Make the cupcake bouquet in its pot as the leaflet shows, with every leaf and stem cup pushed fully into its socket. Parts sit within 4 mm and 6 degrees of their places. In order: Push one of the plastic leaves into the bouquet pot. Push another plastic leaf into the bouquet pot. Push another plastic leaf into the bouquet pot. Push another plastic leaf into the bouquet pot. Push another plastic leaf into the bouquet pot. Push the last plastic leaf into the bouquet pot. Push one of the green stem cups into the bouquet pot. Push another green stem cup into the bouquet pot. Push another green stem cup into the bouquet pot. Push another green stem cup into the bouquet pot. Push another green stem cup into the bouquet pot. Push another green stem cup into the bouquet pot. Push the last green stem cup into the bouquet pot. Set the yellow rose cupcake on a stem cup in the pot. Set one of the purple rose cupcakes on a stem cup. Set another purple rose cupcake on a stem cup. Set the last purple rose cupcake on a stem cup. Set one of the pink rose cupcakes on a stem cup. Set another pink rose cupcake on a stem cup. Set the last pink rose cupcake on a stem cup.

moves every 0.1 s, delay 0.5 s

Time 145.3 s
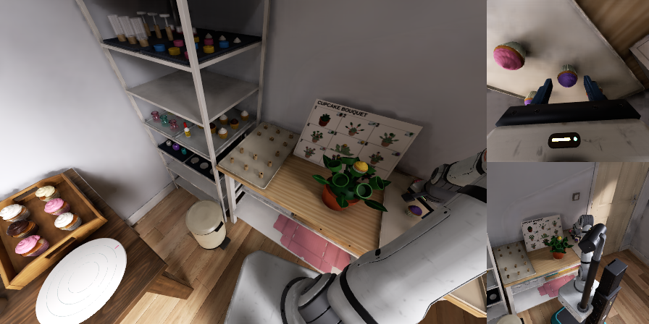C547 R671652328535594504479504598062e596535284

R500500500500500500490
R500500500500500500490
hold
hold
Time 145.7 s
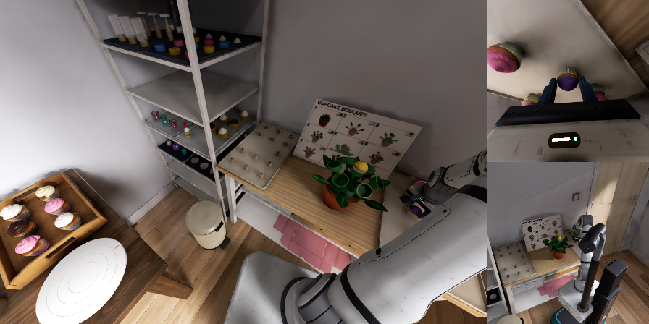C547 R671654328535594503479504598043e597536284

hold
R499489500
R497478502
R491468507
R484464512
R475459518498499501500
R468457523494498502500
R463458527491497502500
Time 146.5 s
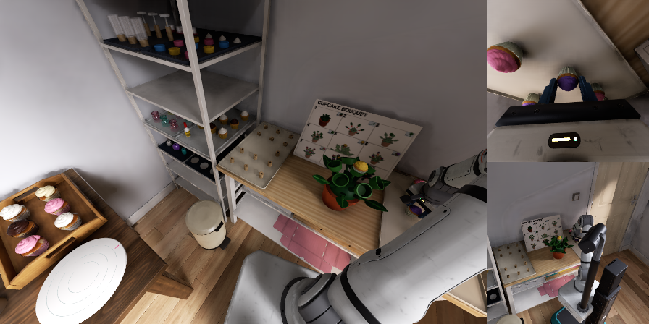C547 R671650328535594504479504598043e594534283

R460461528488496503500
R458463528487495504500
R457467529487495504500
R455469530487495503500
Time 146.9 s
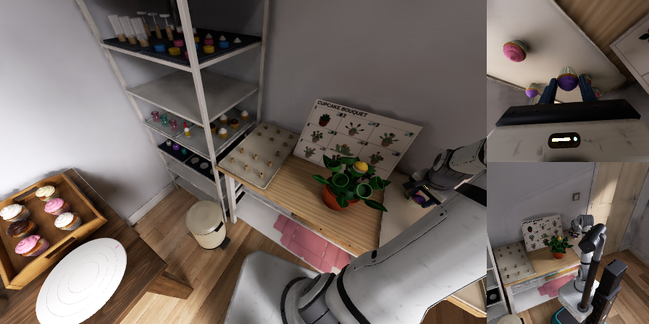C547 R664637333535594503478505597043e586529281

R454471531486495503500
R453474531486495504500
R452478532486496504500
R450483531486495504500
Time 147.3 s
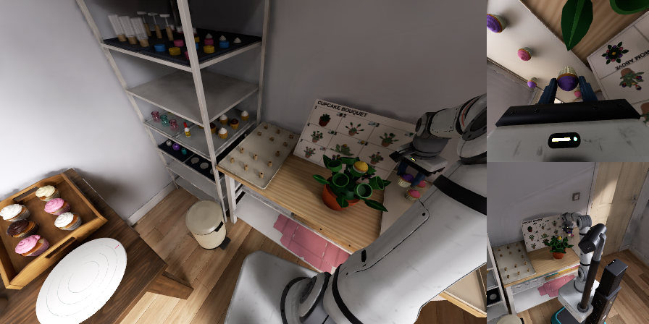C547 R645618346531594487471522593043e574526284

R450490528485495504500
R457501519487496503500
R467511510490497503500
R481515499494498502500
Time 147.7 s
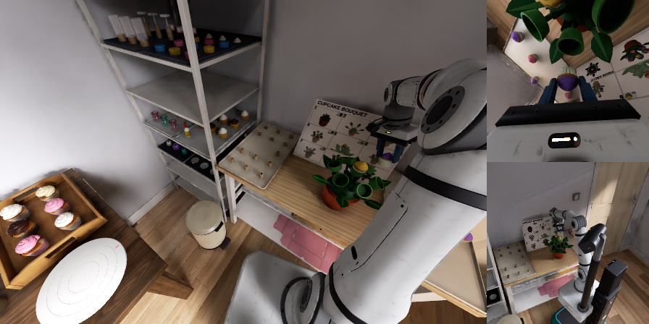C547 R624605359529591471463539585043e569529294

R493515493
R499509493
hold
hold
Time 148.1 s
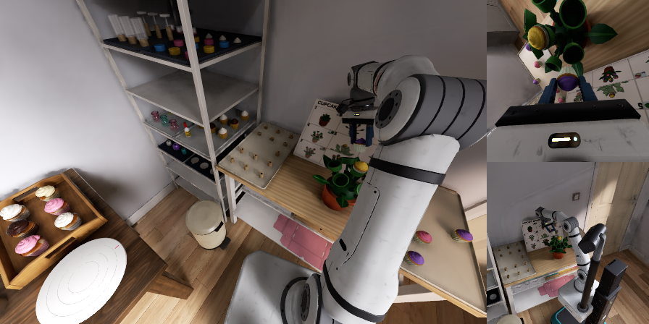C547 R605603369528585455456553573043e564535305

hold
R499501498
R499502496500499499500
R499505494
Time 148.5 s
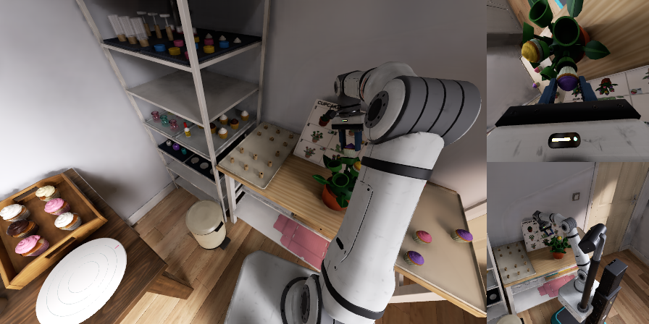C547 R601608367527584453455555571043e564535305

R499508493
R499508493
R499506494
R500504496
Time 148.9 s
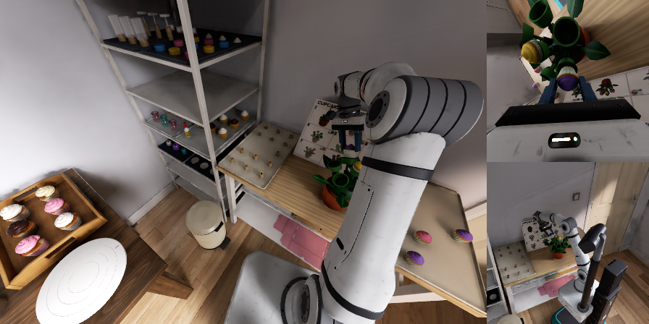C547 R601608366527584453455555570043e564535305

R500503498500500500515
R500502499500500500511
hold
hold
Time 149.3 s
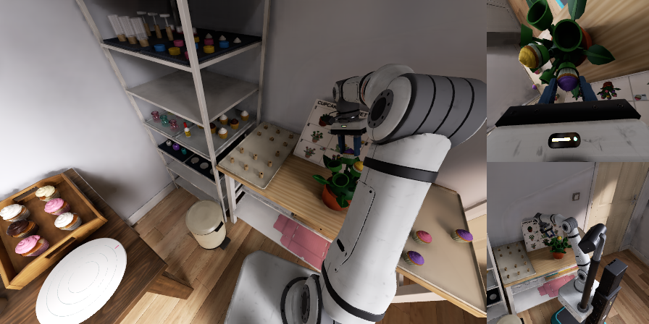C547 R601612363528584453455555570043e563533303

hold
hold
hold
hold
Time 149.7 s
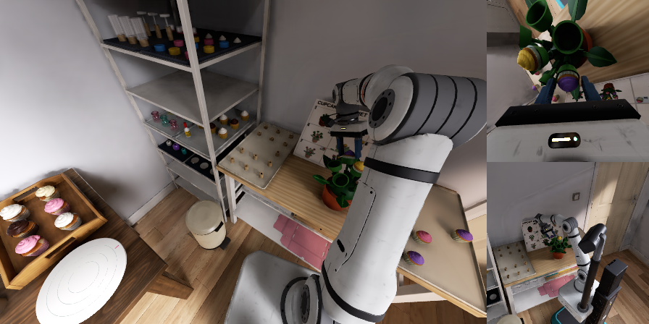C547 R601613363529584453455555570057e563533303

R497489505
R495478510501500500500
R501467510503501500500
R512463505505502499508
R531478489508503498500
R546498473510504498500
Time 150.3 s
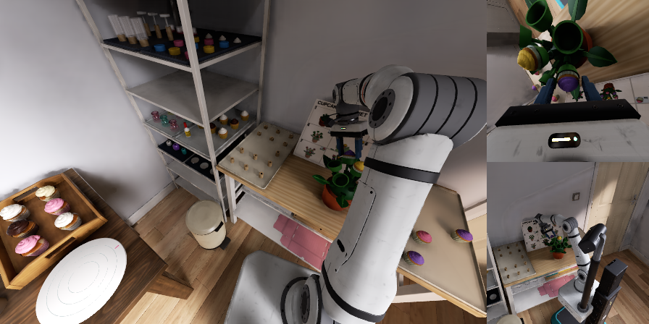C547 R600611363528584453455555570054e563533303

R552511464510504498500
R550515464509503498500
R549518465509503498500
R549519464509503498500
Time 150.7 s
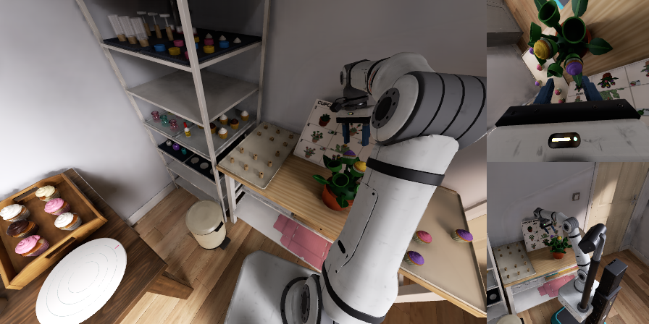C547 R606598364528587459457550575062e564531299

R549521463509503497500
R548522464508503497500
R547522464508503498500
R547523464509503498500
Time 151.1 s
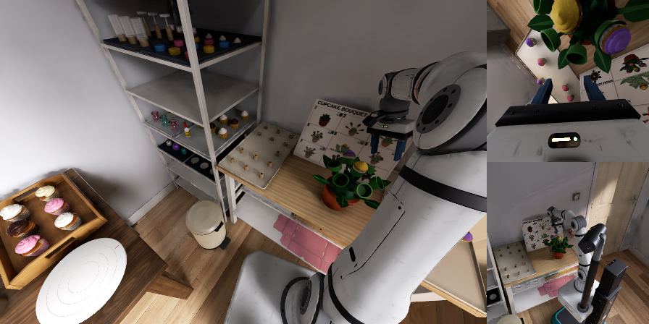C547 R628604350528591470463539584062e570526287

R548523464509503497500
R549524464509503497500
R548526465509503498500
R547527465509503498500
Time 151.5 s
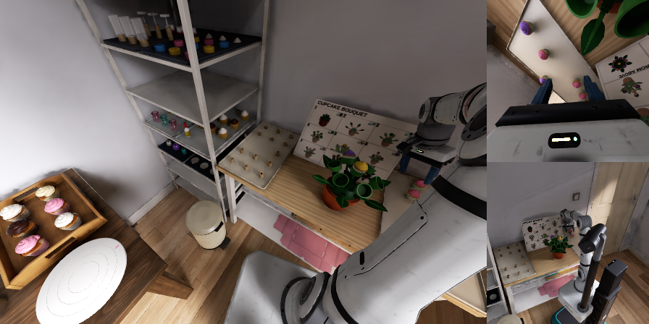C547 R650614334529594480468529590062e576525279

R547528467509504497500
R545529469509504497500
R538528476507503498500
R529527483505501498500
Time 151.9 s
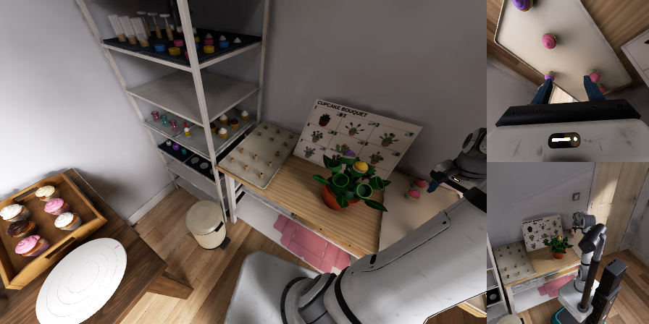C547 R668623321531595491472518594062e582526276

R519524493
R510519499
R504511501
R501503500500501500500
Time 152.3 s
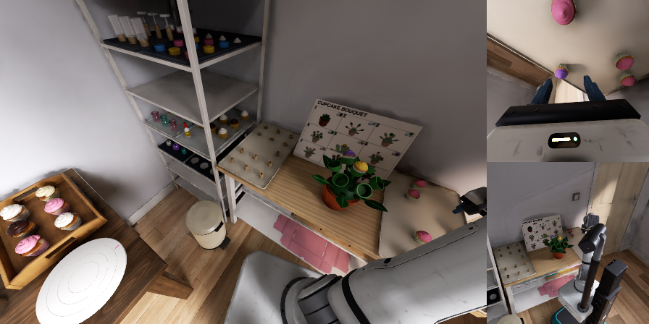C547 R689636306533594502478505597062e599533271

hold
R500500500
R501502500
R503510500
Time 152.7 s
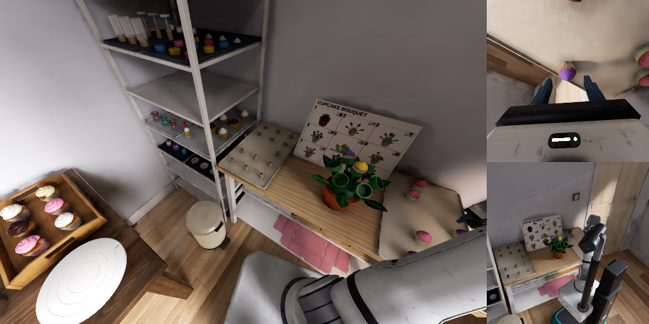C547 R695644304534594504478504598062e605537272

R505518501
R507520501
R507517501500499499460
R505510501500499499460
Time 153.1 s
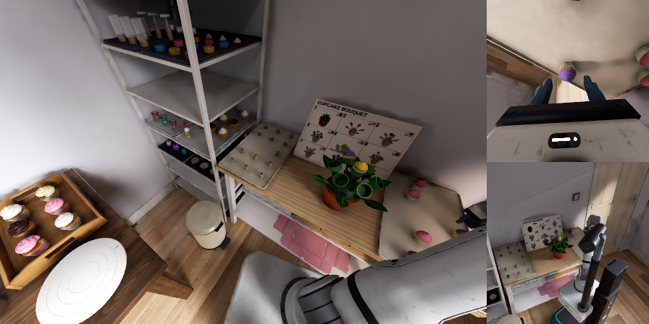C547 R695644304534594504479503598062e606537272

R501505501500500500460
R500501500500500500460
R500501500500500500490
R500501500500500500490
